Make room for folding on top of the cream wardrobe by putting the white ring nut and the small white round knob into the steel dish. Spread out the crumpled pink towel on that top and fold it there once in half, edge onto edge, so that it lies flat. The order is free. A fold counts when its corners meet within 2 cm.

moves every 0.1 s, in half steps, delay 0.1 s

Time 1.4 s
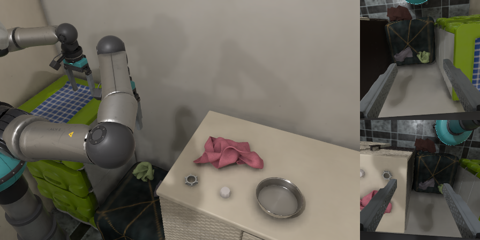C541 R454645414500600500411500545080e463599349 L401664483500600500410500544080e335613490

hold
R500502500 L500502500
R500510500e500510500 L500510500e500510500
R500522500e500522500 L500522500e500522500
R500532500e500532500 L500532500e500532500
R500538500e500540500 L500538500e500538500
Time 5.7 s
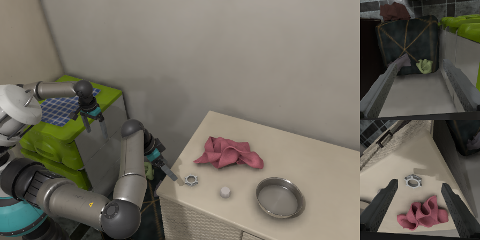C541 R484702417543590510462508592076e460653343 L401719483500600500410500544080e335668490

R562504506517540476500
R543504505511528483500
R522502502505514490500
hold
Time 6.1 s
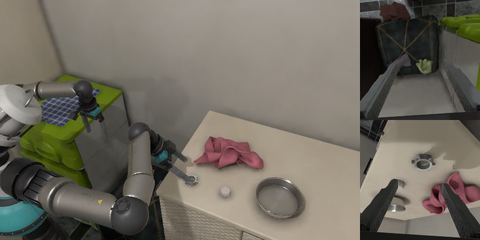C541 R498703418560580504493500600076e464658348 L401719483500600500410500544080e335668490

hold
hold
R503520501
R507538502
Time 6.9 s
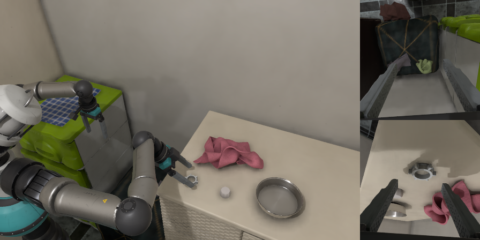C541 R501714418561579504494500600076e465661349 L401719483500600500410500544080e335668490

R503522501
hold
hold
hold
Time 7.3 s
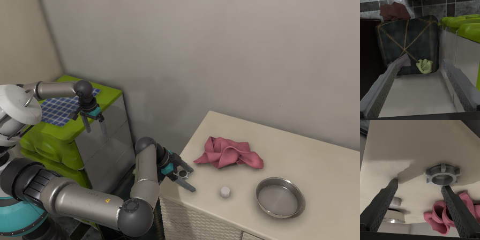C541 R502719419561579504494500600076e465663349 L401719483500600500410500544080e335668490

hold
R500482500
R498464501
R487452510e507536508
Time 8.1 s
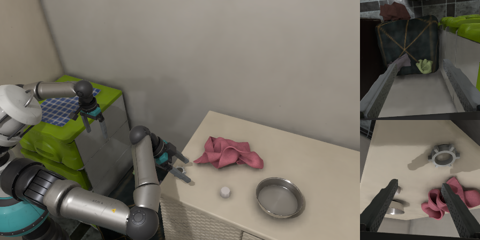C541 R497708422561579504494500600076e468678354 L401719483499600500410500544080e335668490

R471484520499500498500e509492529
R473484519e509472522
R476486516e508464516
R483490511e505472509
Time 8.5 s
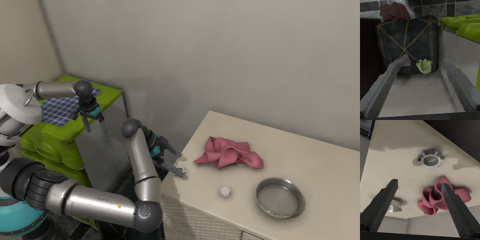C541 R491704426562579504494500600076e470679362 L401719483500600500410500544080e335668490

hold
R498500501
hold
hold
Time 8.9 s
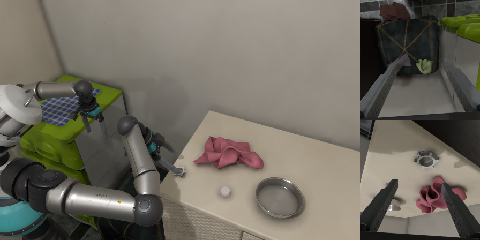C541 R489703427562579504494500600076e470676363 L401719483500600500410500544080e335668490

R503518503
R507540506
R509554507
R511558506
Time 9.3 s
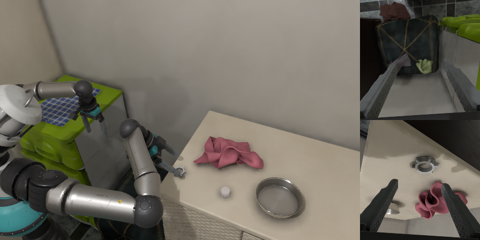C541 R489709428561579503494500600076e470677362 L401719483500600500410500544080e335668490

R508552505
R507540506
R503522503
hold
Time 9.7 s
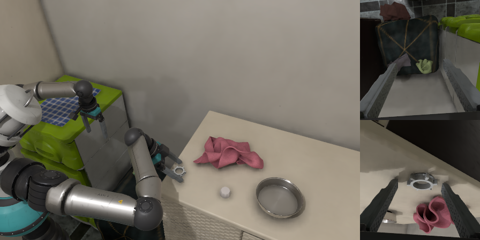C541 R491719429561579503494500600076e470679362 L401719483500600500410500544080e335668490

hold
R500502500500500500460
R500502500500500500460
R500502500500500500460
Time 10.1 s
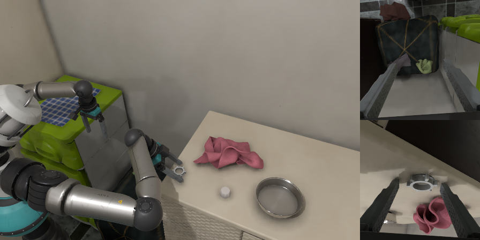C541 R491719429562579504494500600067e470679361 L401719483500600500410500544080e335668490

R501502502500500500460
R501502502500500500460
R500502500500500500490
R500502500500500500490
R500502500498500501490
hold
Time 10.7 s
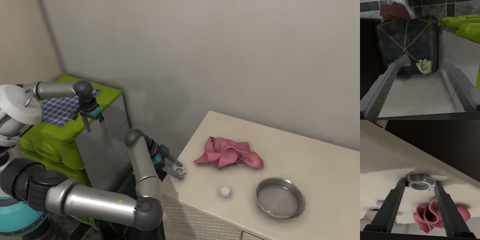C541 R491719429562579504494500600051e470679361 L401719483500600500410500544080e335668490

hold
hold
hold
R504480499
R509454496
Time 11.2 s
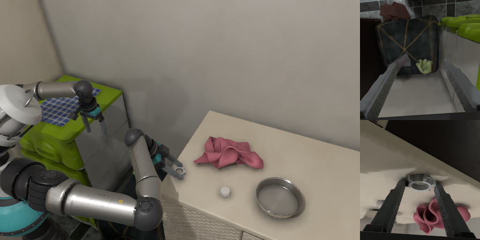C541 R491719429562579503494500600051e470679362 L401719483500600500410500544080e335668490

R522430491
R535420484
R554432474502500499500
R575452466501498497500
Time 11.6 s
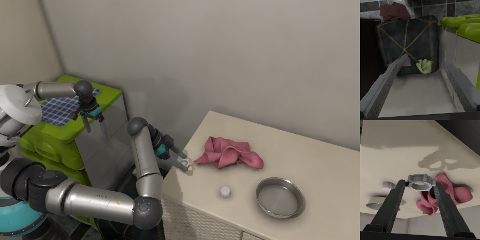C541 R497703427562579503494500600051e470676361 L401719483500600500410500544080e335668490

R588472461500498496500
R594488459500498496500
R593496457500498494500
R593500457
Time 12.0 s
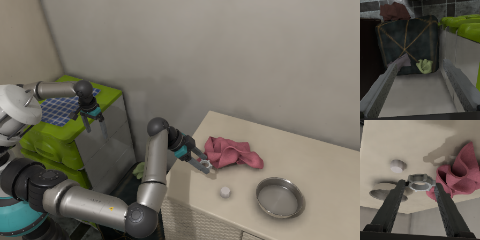C541 R517698418563578504493500600051e467671353 L401719483500600500410500544080e335668490

R594500459500500496500
R594500459500500496500
R593500457500498496500
R593500457500498496500
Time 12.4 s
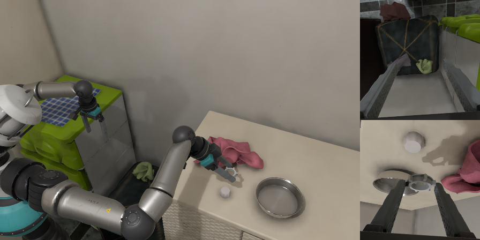C541 R537698409565576505493500600051e466670349 L401719483500600500410500544080e335668490

R592500460500498494500
R592502462500498494500
R592504462
R588512466500498496500
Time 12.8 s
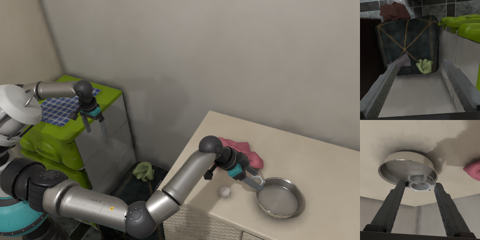C541 R558698400567574506491500600051e467672353 L401719483500600500410500544080e335668490

R576528475
R564544482
R546554493
R532558500
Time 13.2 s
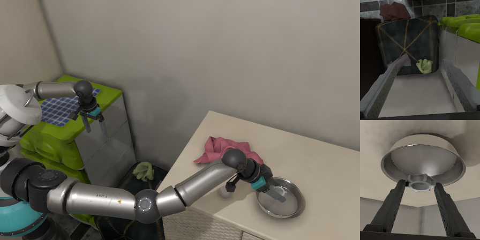C541 R574705394569573507490500600051e471675365 L401719483500600500410500544080e335668490

R523554504
R517544506
R510524505
R503510501
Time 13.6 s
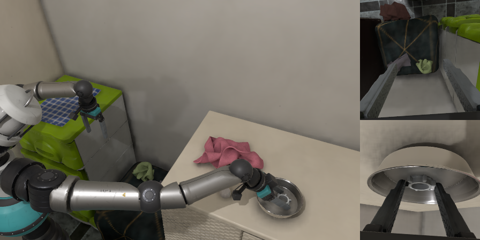C541 R579714395569572507491500600051e472678374 L401719483500600500410500544080e335668490

hold
hold
R500510500498500501512
hold
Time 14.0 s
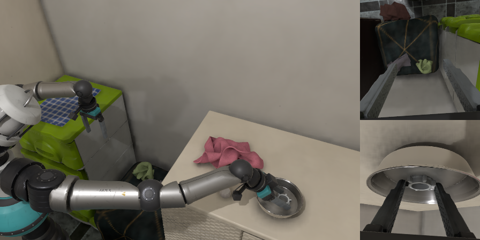C541 R579714395570571507490500600052e472678375 L401719483500600500410500544080e335668490

R501510497499502503500
hold
hold
hold
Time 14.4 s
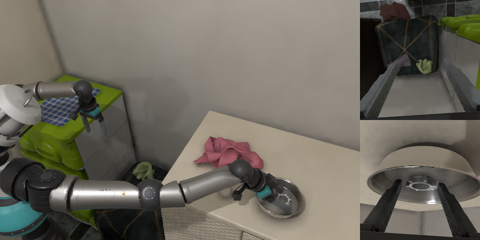C541 R579714394570572507491500600063e472677375 L401719483500600500410500544080e335668490

R490492502
R478470500
R466444496
R454432498
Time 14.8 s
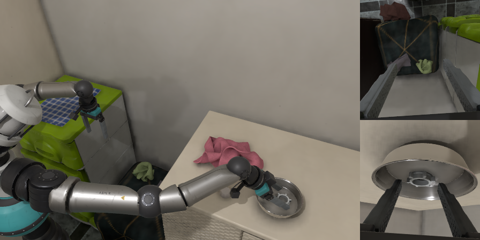C541 R576710394569572506491500600063e471678370 L401719483499600500410500544080e335668490

R438442505500498504500
R423458511499496513500
R414480516498494518500
R411498520498494522500
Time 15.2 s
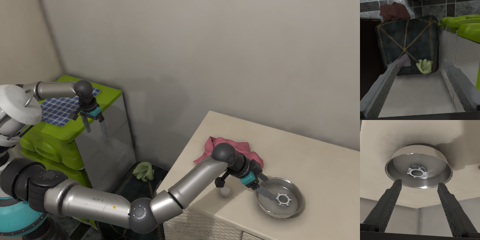C541 R561699396565576507489500599063e469673357 L401719483500600500410500544080e335668490

R409508520499494524500
R408508523498492522500
R412508522498492522500
R420508520497494520500
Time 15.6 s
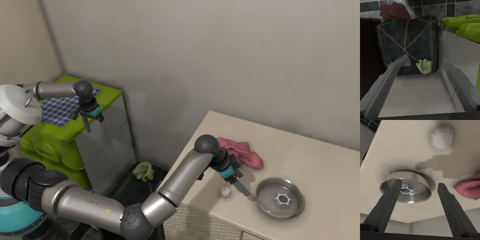C541 R541701400552585508484501599063e466669349 L401719483499600500410500544080e335668490

R436506517498496518500
R453506512499496513500
R476502505
hold
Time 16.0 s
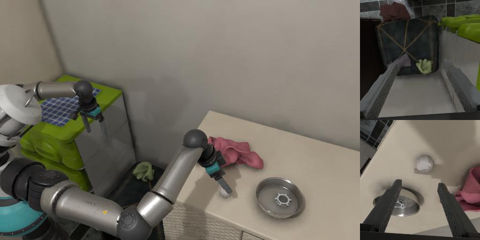C541 R529702403542590508481500598063e465668347 L401719483500600500410500544080e335668490

hold
hold
R503520503
R507542506
R508556505
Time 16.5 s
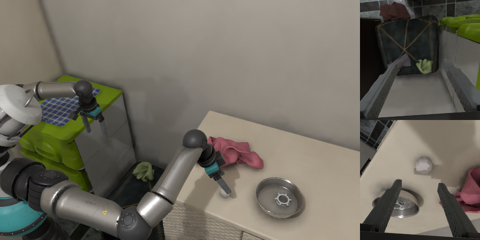C541 R529703403542591508481500598063e465668347 L401719483500600500410500544080e335668490

R510560505
R508554505
R506542504
R503524503
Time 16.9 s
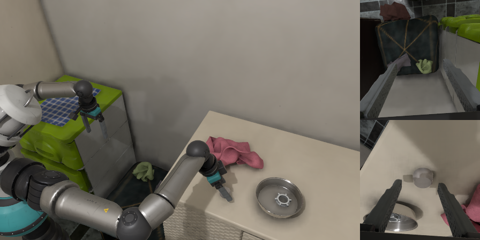C541 R531716404541591508481500598063e465668346 L401719483500600500410500544080e335668490

hold
hold
hold
R500500500500500500460
R500500500500500500460
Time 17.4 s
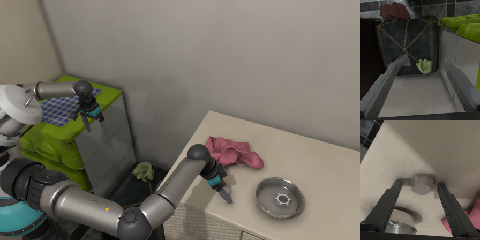C541 R531719405541591508481500598063e465668347 L401719483500600500410500544080e335668490

R500500500500500500460
R500500500500500500460
R500500500500500500461
hold
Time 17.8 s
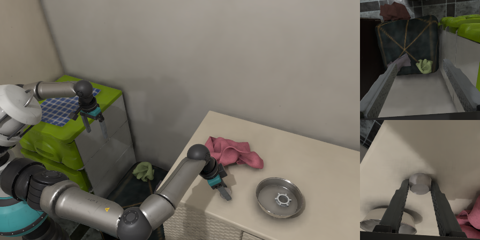C541 R531719405541591508481500598037e465668347 L401719483500600500410500544080e335668490

hold
hold
R504478499
R509454496
R519432493
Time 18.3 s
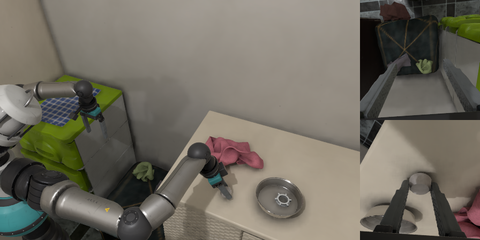C541 R532715405541591508481500598037e465668347 L401719483500600500410500544080e335668490

R534422487500502500500
R554432479500506496500
R572454470501508491500e516512545
R585480465500510489500e514506546 Le499498498
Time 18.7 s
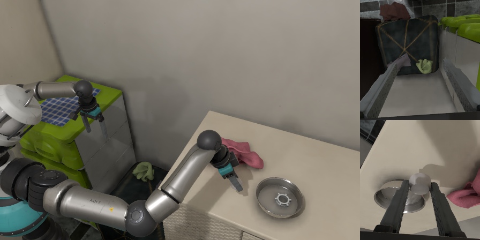C541 R541700401543590508483499599037e468671354 L401719483500600500410500544080e335668490

R588502466499512487500
R580522473500510489500
R567540480499506492500
R551552489
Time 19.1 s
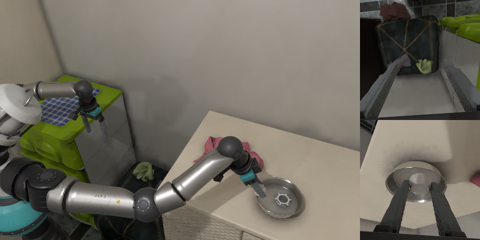C541 R559702395549587506490499600037e471673365 L401719483500600500410500544080e335668490

R537556496
R525552499
R517542500
R511524500
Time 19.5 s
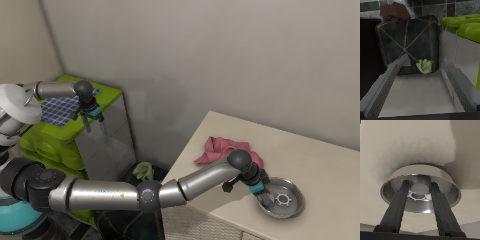C541 R566713394551586505491500600037e472674372 L401719483500600500410500544080e335668490

hold
hold
hold
R503508501502500499512
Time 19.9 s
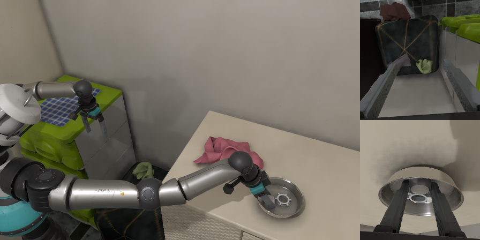C541 R567714394551586504491501600036e472675374 L401719483500600500410500544080e335668490

hold
R503504501
hold
hold
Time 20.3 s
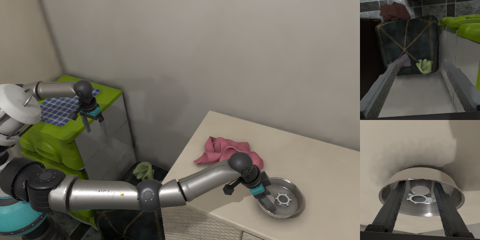C541 R567715393551586505491500600048e472675373 L401719483500600500410500544080e335668490

hold
R492486501 L519494488508506493462
R481464501 L537486475516514485500
R467440498 L555476459526522479500
R454428503 L567472450533526474500
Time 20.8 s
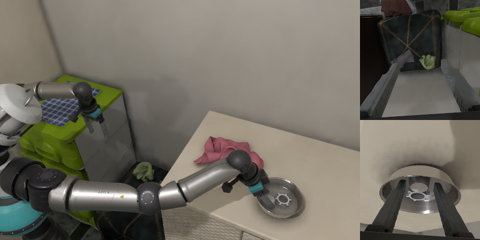C541 R565711394551586505491500600048e471675370 L405717481505600506413502549068e337667489

R446434521500496504500 L575470445534528472500
R441444540499494509500 L577470444535530469500
R437458559498490511500 L580474445536532467500
R439470569499488513500 L580478445536532467500
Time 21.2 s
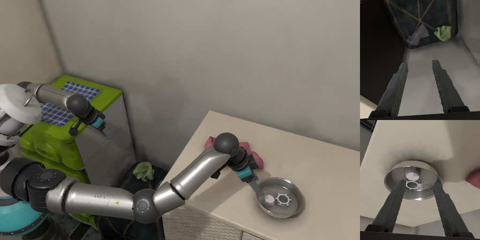C541 R553697398549587506488500599048e471672364 L421711469529592527426504567042e345663486

R438478573499490513500 L582484446533530468500e546492476
R437484574497490514500 L585490449529530465500e546500474
R436490572497490514500 L588496451524528463500e538518481
R435496570498490511500 L589502452520526462500e538532481
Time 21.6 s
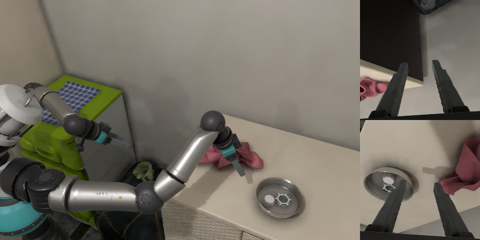C541 R540692413540591508480500598048e472672371 L439707457558572538444501583042e356662481

R434508569498490511500e501500525 L589510459517526461500e532542483
R434514567498490511500e500498522 L590514461517526461500e533552481
R434518562498492511500e500498522 L586516462516526464500e532556477
R439520558498492511500e499496520 L582516464515524466500e527558476
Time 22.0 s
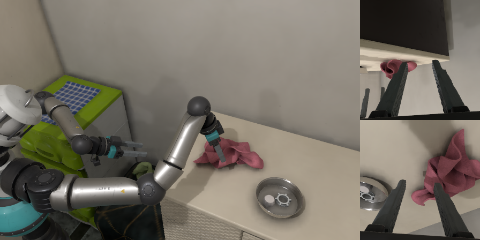C541 R525693428532595508473500596048e472672377 L459709448582547533462503592042e364670476

R451516545497494510500e500496517 L564514471513520472500e522548479
R467512532e499498515 L542512481509514479500
R482506515499498503500e499498503 L521508494
R495502504501498502500 L506502500501502497500
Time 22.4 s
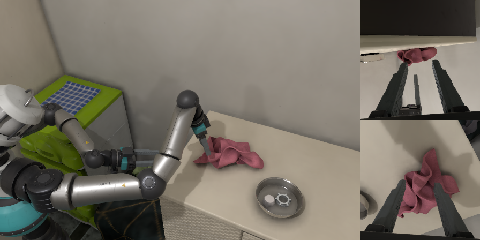C541 R514697438525596508469500595048e472672381 L473711441594525523477500597042e369680471

hold
hold
L501502502
R500500500
